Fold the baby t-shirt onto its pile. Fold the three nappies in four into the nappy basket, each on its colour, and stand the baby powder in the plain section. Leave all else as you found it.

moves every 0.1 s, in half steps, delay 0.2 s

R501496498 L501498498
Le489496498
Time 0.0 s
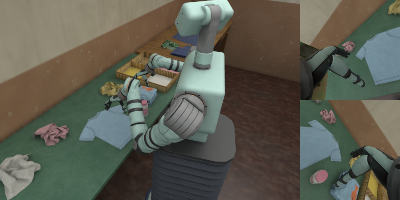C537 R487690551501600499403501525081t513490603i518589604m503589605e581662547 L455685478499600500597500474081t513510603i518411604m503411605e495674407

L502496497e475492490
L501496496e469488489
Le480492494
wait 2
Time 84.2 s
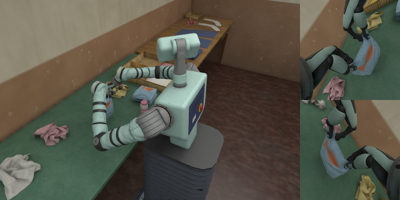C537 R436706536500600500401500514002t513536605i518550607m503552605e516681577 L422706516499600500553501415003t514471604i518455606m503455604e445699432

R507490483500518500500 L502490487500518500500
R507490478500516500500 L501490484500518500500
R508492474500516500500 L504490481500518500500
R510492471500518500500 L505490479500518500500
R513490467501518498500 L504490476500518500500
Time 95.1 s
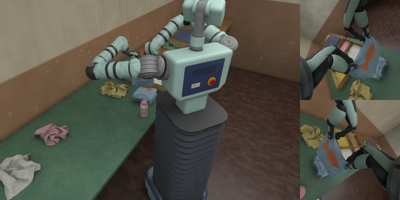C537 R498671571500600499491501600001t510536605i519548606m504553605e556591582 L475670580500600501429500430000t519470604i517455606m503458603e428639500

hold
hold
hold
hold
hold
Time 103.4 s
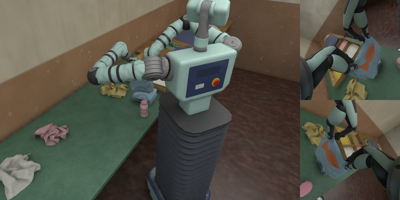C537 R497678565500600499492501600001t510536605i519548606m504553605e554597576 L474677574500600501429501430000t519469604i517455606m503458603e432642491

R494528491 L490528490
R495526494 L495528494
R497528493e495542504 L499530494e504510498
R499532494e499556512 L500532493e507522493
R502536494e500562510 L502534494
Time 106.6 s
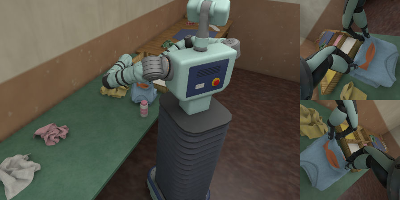C537 R501707584500600496491504600001t510536605i519548606m504553605e566632589 L479707593498600498429497430000t519469604i517455606m503458603e446659508

hold
hold
hold
R505498506 L505498506499500502500
R510498514497500501500 L509498516
R513498521 L511500522499500502500
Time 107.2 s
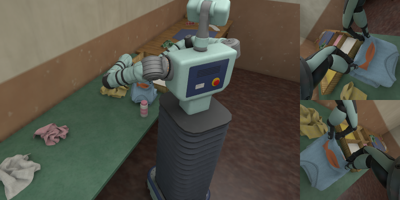C537 R502707584500600496491504600001t510536605i519548606m504553605e566632589 L479707594498600498429497430000t519469604i517455606m503458603e446659508

R514500526497498501500 L514502526
R514502529497498501500 L515502527498500503500
R515504527496500499500 L515504525
R515506525 L513504523
R514506526497500501500 L511506522499500502500
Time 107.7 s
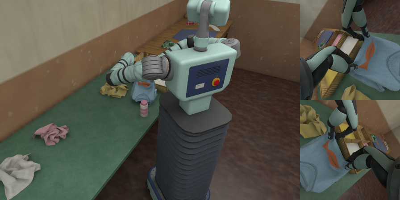C537 R504708591500600493490507599001t510536605i519548606m504553605e571633592 L481708600496600496429494430000t519470604i517455606m503458603e450659515

R512508525 L510508521498500503500
R511512522497500501500 L511510522499500504500
R513516521 L513516523499500504500
R514520522498500499500 L511518522498498503500
R511522522496500499500 L511520520
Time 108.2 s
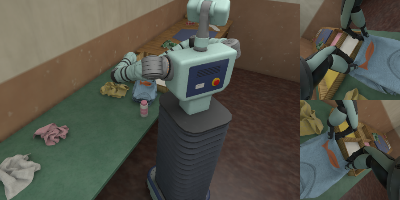C537 R507712598500600490490510599001t510536605i519548606m504553605e575635594 L484712607494600494429492430000t519470604i517455606m503458603e456658523

R510522521 L511520520498500503500
R510520517497500501500 L509520518
R510522517497500501500 L509520516499500504500
R509524516497500501500 L508522513
R508522513 L507522512499500502500
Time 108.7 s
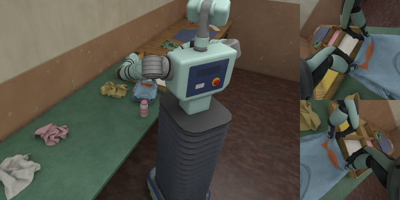C537 R509719604501599487490513599001t510536605i519548606m504553605e578639594 L486719613492599492429489430000t519470604i517455606m503458603e464659530

R508524510498500499500 L507522512498500503500
R508526510497500501500 L508522510
R508526510497500501500 L508524510501500503500
R507524507 L506524509499500502500
R504518505498500499500 L504518508499500502500
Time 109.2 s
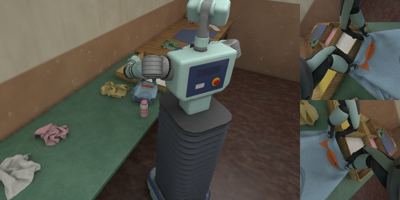C537 R511726608501599485491515598001t510536605i519548606m504553605e579644593 L488726617491599490430486430000t519470604i517455606m503458603e473659536

R503512502 L503510502
R503506499 L501502498501500503500
hold
L501496496
hold
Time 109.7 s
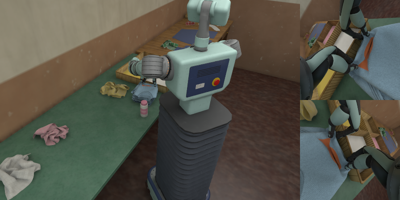C537 R511730610501599483491517598002t510536605i519548606m504553605e579647592 L488730619489599489430485430000t519470604i517455606m503458603e482656541

Lm501506497
Rt505523490i498485493m500493497 Lt497480491i499516493m501501499
Rt503501498i499499498m500500499 Lt495496498i500499499m500491501
Rt503487500i499509499m500505500 Lt494508500i500493498m500485501
Rt503487499i499510499m500506500 Lt494511500i502487499m499486501
Rt502484498i499509499 Lt495512500i501487498m500489501
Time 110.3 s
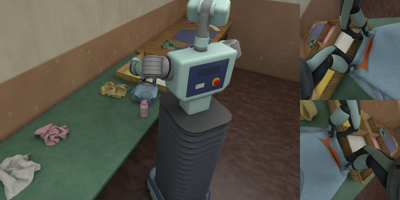C537 R511731610501599484491516598004t510535605i518550606m503553605e579647592 L488730619489599490430485430004t517469604i516452607m504454604e482656541

Rt501490499i500505500 Lm500495501
Rt500495500i500501500 Lt500502500i500498500m500499500
Rt500500501
Ri500501500m500499500 Lm500501500
R501494498t500506499i500497499m500497499 Li500502500
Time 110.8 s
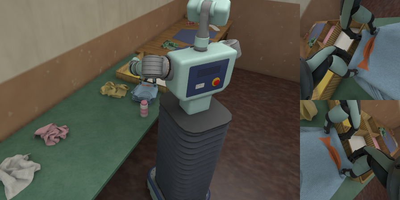C537 R512731609501599483491517598027t513520604i518559605m503559605e579647592 L488730619489599490430485430028t512481604i518440605m504441605e482656541

R501488496502500501500t500511498i500494499m500496499 L501488496501500498500
R501480496506500502500t500508498i500495499 L500480493502500497500t500497500i500502500m500501500
R500472493508502503500t500504499 L498472492506500495500t501492498i500504499m500502499
R501466491509502501500t500499500e499478509 L495466489507500493500t501488498i500507499m500504499
R501462488509500501500t500497501i500501501 L496462488506500495500t501491498
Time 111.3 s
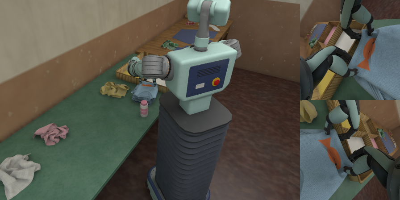C537 R511728609500599486491514599014t513529603i518554604m503555604e579646592 L488728618491599491430487430024t513479604i518443605m504442605e479657540

R499460487507500500500i500502501 L500462486506500495500t500497500i500502500m500502500
R498462489507500500500t500497501m500500501 L499462484505500493500
R497464486507500500500 L497464483505500493500t499503501
R497466486506500499500t499495501i500502501m500503501 L497466483503500495500t499509502i500494501m500496501
R496466485504500501500i500502500 L497466483502500497500
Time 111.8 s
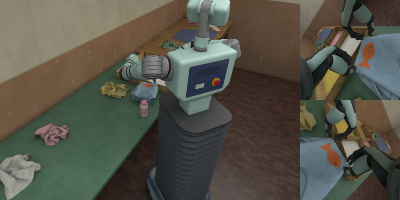C537 R511718607499600494491506599017t513526604i518556605m503555605e579640595 L487718616496600497429495430011t513471603i518448604m504446604e467660531

R494466484t500496500 L494466484502500497500
R495466482503500499500t500498500 L494466484502500497500
R495468482 L497466483
R495468482503500499500 L498468482501500498500
R496474485 L496474485501500498500
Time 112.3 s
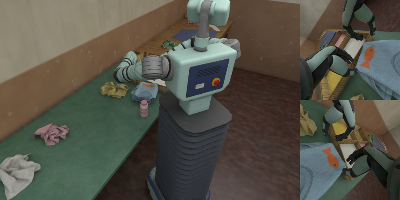C537 R509710603499600498491502600024t513521604i518558605m503558606e578635596 L485710612499600500429499429024t512479605i518442605m504442605e459660525

R499482487 L498482489
R500490493 L502490494
hold
hold
hold
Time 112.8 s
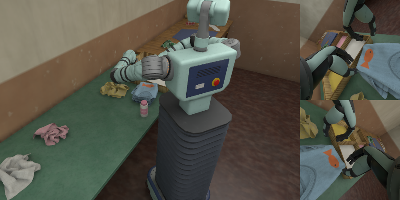C537 R508705600499600499491501600024t513521605i518558605m503558606e577632596 L485705609499600500429500429024t512479605i518442605m504442605e455658522

B501500507
B503500518
B505501531
L498498499501500498500 B507501543
B508502553
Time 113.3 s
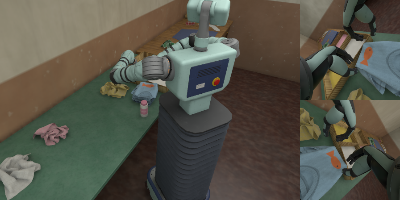C537 R504705599499600499487501599024t513521605i518558605m503558606e574632596 L480705607499600500432500427024t512479605i518442605m504442605e454658520

B509502562
B511502568
B511502573
R503496499 B511502575
B512502574
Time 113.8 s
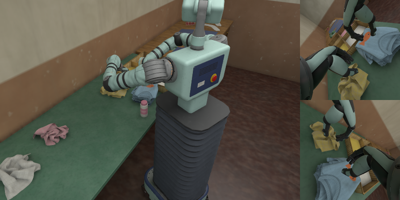C537 R479705587500600498465501594024t513521605i518558605m503558606e549632601 L454705590500600501450501413024t512479605i518442605m504442605e449659501

B511502571
B510502566
B509502559
B508502550
B506501539
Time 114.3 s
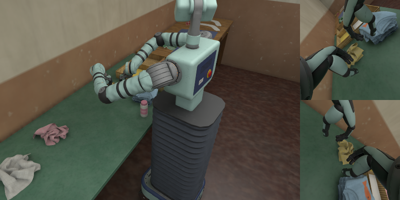C537 R454705567500600498442501581024t513521605i518558605m503558606e518632598 L429706562500600501475501403024t512479605i518442605m504442605e448659474

L504496501 B504501526
B502500513
hold
hold
hold
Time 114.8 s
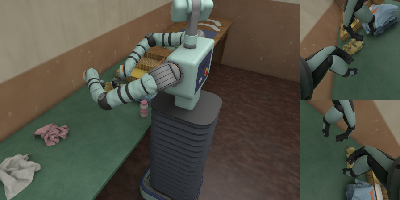C537 R445705556500600499433501574024t513521605i518558605m503558606e503632594 L421706549500600501486501401024t512479605i518442605m504442605e450659462

hold
hold
R515498513500494500500
R530498530500488500500
R541498547502482501500
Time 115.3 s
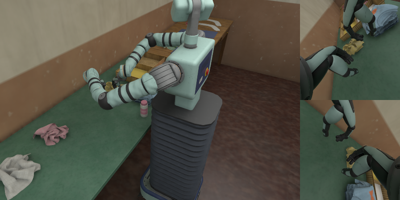C537 R446705557500600498433501574024t513521605i518558605m503558606e503632594 L421706550500600501485501401024t512479605i518442605m504442605e450659463

R548500557502476501500
R549502560500476500500
R543504561500476500500
R536508561501476498500
R531512560501480498500e552490548
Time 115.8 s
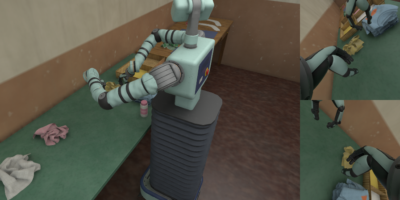C537 R457706571500600499420500559025t513521605i518558605m503558606e513630610 L421705550500600500485500401024t512479605i518442605m504442605e450659462

R529518561500482500500e551492542
R528524562500482500500e552498538
R525530563500482500500e551504532
R523534562500482500500e545506526
R518530548500486500500
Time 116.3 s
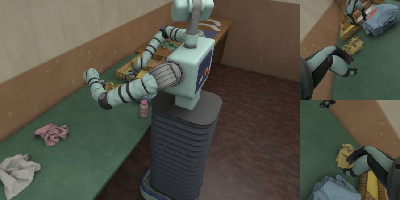C537 R464712588500600500410500543025t513521605i518558605m503558606e528629624 L421705550500600500485500401024t512479605i518442605m504442605e450659463

R513522531500490500500
R507508515
R503500502
hold
hold
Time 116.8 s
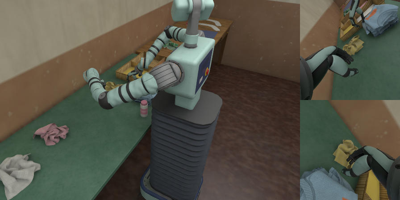C537 R468718598500600500406500533025t513521605i518558605m503558606e536630628 L421705550500600500485500401024t512479605i518442605m504442605e450658463

hold
hold
R499498497
hold
R499496497
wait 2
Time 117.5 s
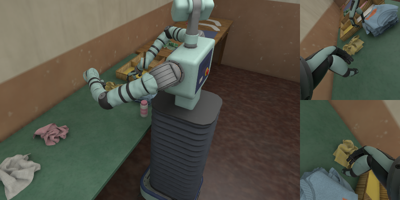C537 R467718598500600500406500534025t513521605i518558605m503558606e536630628 L421705550500600500485500401024t512479605i518442605m504442605e450658463

hold
Rt504502500i500504501m500501500
Rt523511498i501516501m500510502
Rt540528488i503538494m500537501
Rt540544474i504555479m500552494
Rt521552463i504545478m500558479
Rt499545466i502524484
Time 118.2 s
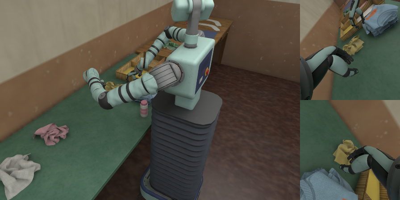C537 R467718598500600500406500534029t533529603i518573606m503569608e536630628 L421705550500600500485500401024t512479605i518442605m504442605e450658463

Rt489528477i501507493
Rt494511490i500499501m500506495
Rt496503499i499487508m501493505
Rt501498502i498467510m501472513
Rt502496505i498458503m501454509
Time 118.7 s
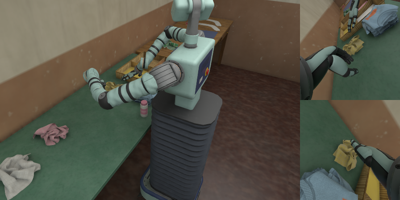C537 R467718598500600500406500534023t551586562i522616585m503627588e536630628 L421705550500600500485500401024t512479605i518442605m504442605e450658463

Rt501496504i498465495m500456501
Rt503496503i499482494m500472496
hold
Ri500498498m500494497
hold
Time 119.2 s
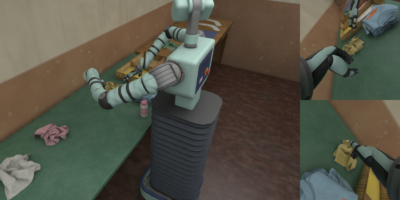C537 R467718598500600500406500534000t552582566i519570590m504576597e536630628 L421705550500600500485500401024t512479605i518442605m504442605e450658463

R501500498498500499500i500499499
R503506499498500496500
R502514501499500494500
R502522501497500493500
R503526499497500491500
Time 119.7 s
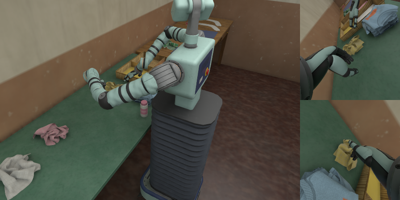C537 R467719598502600499406502534000t554580567i519568588m504571594e536630628 L421705550500600500485500401024t512479605i518442605m504442605e450658463

R503526499497500491500
R503524499497500491500
R503524499495500489500
R502522501497500491500e479502488
R502522501497500491500e479502488
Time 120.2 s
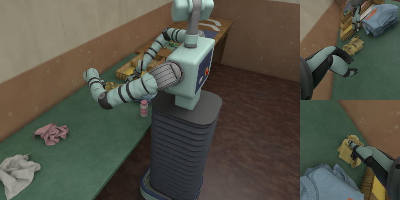C537 R468727598510599496406511534000t554580567i519568588m504571594e533633625 L421705550500600500485500401024t512479605i518442605m504442605e450658463

R503524499496500492500e483508486
R502522501497500493500e486512485
R501526498499500494500e487518487
R502532497e491526489
R502530497e495526489
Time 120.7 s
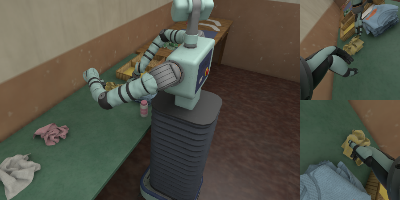C537 R468734599519598492408520533000t554580567i519568588m504571594e528635622 L421705550500600501485500401024t512479605i518442605m504442605e450658463

R502526497
R505524496
R505518496
R509512497
R519508494
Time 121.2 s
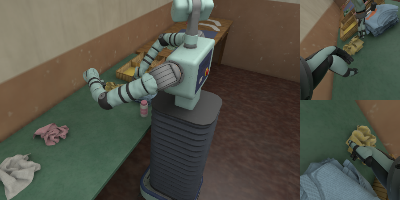C537 R469743598520598492408522533000t554580567i519568588m504571594e527641619 L421705550500600500485500401024t512479605i518442605m504442605e450659462

R526504491
R531502490
R530498489
R521490490
R513482495
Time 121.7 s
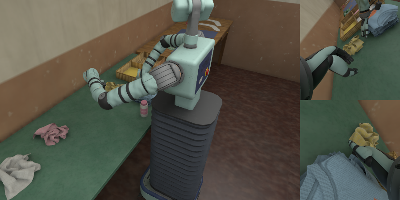C537 R474745596520598492408521533000t554580567i519568588m504571594e530644621 L421705550500600500485500401024t512479605i518442605m504442605e450659462

R509472497
R509466497
R509466497e500472510
R509470494
R510472492
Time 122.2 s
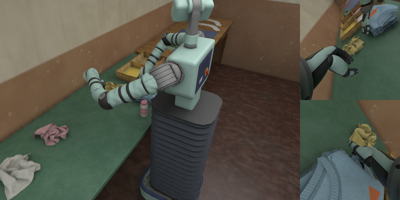C537 R477740595520598492408521533000t554580567i519568588m504571594e533641624 L421705550500600500485500401024t512479605i518442605m504442605e450659463

R513472492
R517474492
R519474494
R522476493
R523480491
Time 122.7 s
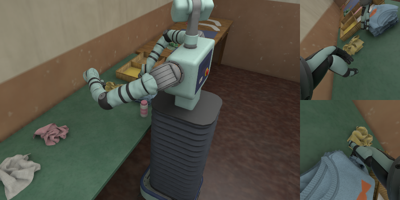C537 R480733594520598492408521533000t554580567i519568588m504571594e535636626 L421705550500600500485500401024t512479605i518442605m504442605e450659463

R526484491
R528486490
R527486489
R520484492
R511482495
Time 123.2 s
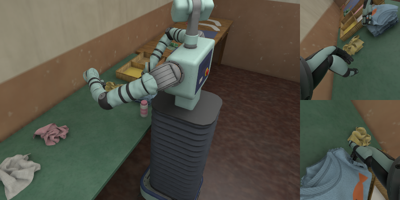C537 R487728592520598492408521533000t554580567i519568588m504571594e539633629 L421705550500600500485500401024t512479605i518442605m504442605e450659462

R504478498
R501474498e496476502
R501470498
R500466500
R500468500
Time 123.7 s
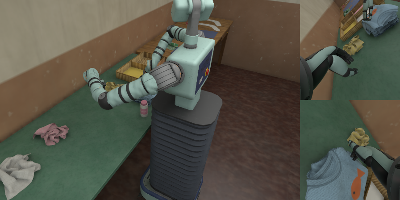C537 R489724591520598492408521533000t554580567i519568588m504571594e541629630 L421705550500600500485500401024t512479605i518442605m504442605e450659463

R501474498
R502484497
hold
R501496498
hold
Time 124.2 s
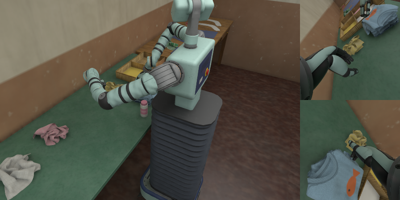C537 R489717591520598492408521533000t554580567i519568588m504571594e542624631 L422705550500600500485500401024t512479605i518442605m504442605e450659463

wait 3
Rt503496502i500501503
Rt510477515i500506511m500503503
Rt502450531i499515516m500510508
Rt476428535i499519512m500516510
Rt455432525m499515508
Rt456450510
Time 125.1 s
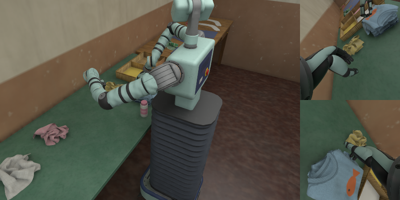C537 R489717591520598492408521533000t563562580i519575599m504574597e542624631 L421705550500600500485500401024t512479605i518442605m504442605e450659463

Rt474473499
Rt490487497m500501501
Rt494495498
hold
Rt497506501i499495501m500498500
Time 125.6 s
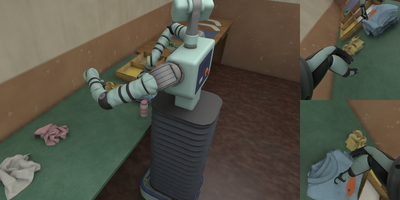C537 R489717591520598492408521533081t517492604i518589604m503589605e542624631 L421705550500600500485500401024t512479605i518442605m504442605e450659463

R495498494501500503500t499512501i499488501m500492500
R488500489501500506500t499516501i500485501m500488500
R481504485503500507500t499514500i500487500m500488500
R476506481503500509500t500512500i500488500m500488500
R476508481505500511500t500513500i500488500m500488500
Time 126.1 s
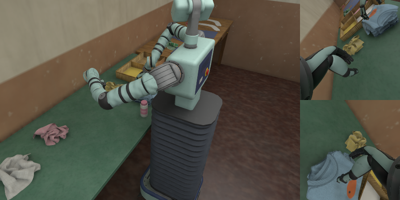C537 R488717590518598492408520533068t513500605i517578605m503583605e541625631 L421705550500600500485500401024t512479605i518442605m504442605e450659463

R481510482505500511500i500488500m500488500
R486512485505500511500t500506500i500493500m500488500
R488512489505498511500t500503500i500495500m500492500
R493514493502498511500t500503500i500497500m500494500
R497516493503500509500t500503500m500496500
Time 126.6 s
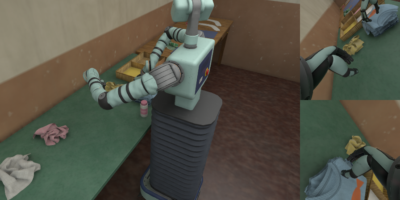C537 R481720586509599496406510534034t513516604i518561605m503565606e537632628 L421705550500600500485500401024t512479605i518442605m504442605e450659463

R499520494503502507500t500499500i500499500m500499500e496520492
R501522496501500506500t500506499i500495499m500497499
R501524496t500501500i500499500m500499500
R502526497501500503500t500504499i500498499m500498499
R501522498t500500501i500502500m500501500
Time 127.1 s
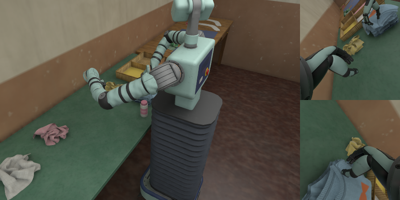C537 R479726584502600498406502533027t513518604i518558605m503559605e536638626 L421705550500600500485500401024t512479605i518442605m504442605e450658463

R501514498501500503500
R501506498i500502501
R503500499502500501500
hold
Rt500500499
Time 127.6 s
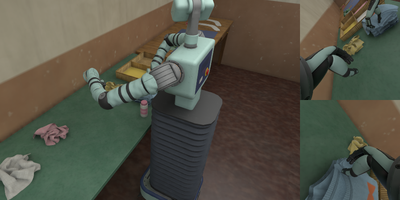C537 R479732584500600499406501533025t513521605i518558605m503558605e537643625 L421705550500600500485500401024t512479605i518442605m504442605e450659463

hold
R501498498
hold
R501500498
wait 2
R501500498
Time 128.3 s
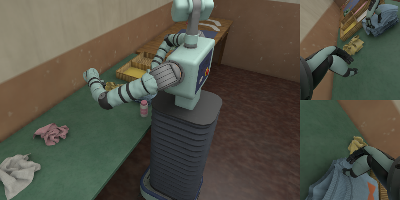C537 R479732584500600499406500533025t513521604i518558606m503558605e537644625 L421705550500600500485500401024t512479605i518442605m504442605e450659463

hold
hold
R503498499
R503500499
hold
R501500498
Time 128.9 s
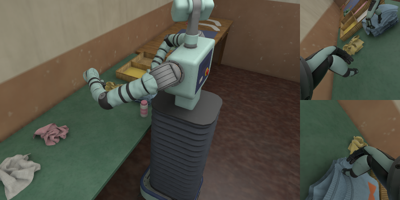C537 R479733584500600499406500533025t513521604i518558606m503558605e537644625 L421705550500600500485500401024t512479605i518442605m504442605e450659463

Rm500499500
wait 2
Ri500499500
Rt500504501i500494500m500496501
hold
Rt500504500i500494500m500495500
R501500498t500506500i500494500m500494500
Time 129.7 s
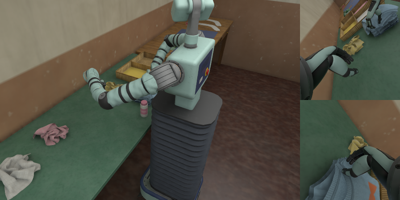C537 R479733584500600499406500533021t513522605i518556606m503556605e537645625 L421705550500600500485500401024t512479605i518442605m504442605e450659463

Rt500506500i500494500m500494500
R503498499t500505500i500494500m500494500
Rt500506500i500493500m500494500
Rt500506499i500493499m500493499
Rt500506499i500493498m500493499
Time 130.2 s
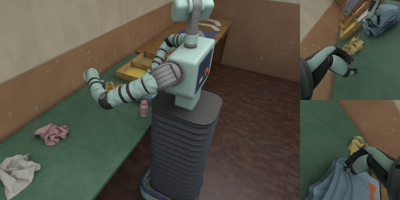C537 R479733584500600499406500533007t513529605i518547606m503549606e537645625 L421705550500600500485500401024t512479605i518442605m504442605e450659463

Rt500506499i500493498m500493499
R501500498t500506500m500494500
Rt500502499m500494499
Rt500507498i499496499m500497499
Rt501514496i499493497m501495497
